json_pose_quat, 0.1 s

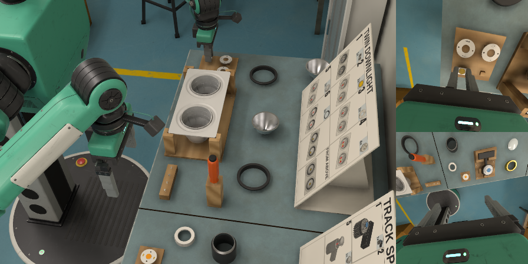R 432 -407 1119, 0 0 -100, 0 -100 0, 110. L 463 284 829, 0 0 -100, -2 -100 0, 18. Base. Camera 738 -957 1868, -18 65 -74, 98 19 -6
{"right": {"position": [0.432, -0.407, 1.119], "rotation": [0.000, -1.000, 0.000, 0.001], "gripper": 0.110}, "left": {"position": [0.463, 0.284, 0.829], "rotation": [0.000, -1.000, 0.008, 0.000], "gripper": 0.018}, "base": [0.000, 0.000, 0.000]}

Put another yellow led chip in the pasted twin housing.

{"left": {"position": [0.461, 0.284, 0.828], "rotation": [0.000, -1.000, 0.008, 0.001], "gripper": 0.016}}
